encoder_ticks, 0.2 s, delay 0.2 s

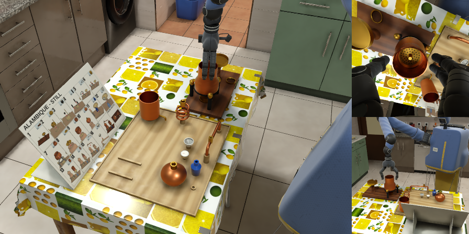R joints 125 32 -127 107 -66 23 29, 756 -198 202, 0 0 -100, -65 76 0, 105, tips 0 -65 177, 15 63 178, -15 63 178. Torso joints 581. Base. Camera -27 792 1046, 52 -53 -67, -71 -71 0
3475,2416,602,3260,1297,2314,2382,105,0,-65,177,15,63,178,-15,63,178,581,0,0,2048

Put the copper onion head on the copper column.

3502,2411,601,3256,1289,2342,2378,123,0,-74,177,15,72,178,-15,72,178,579,0,0,2048
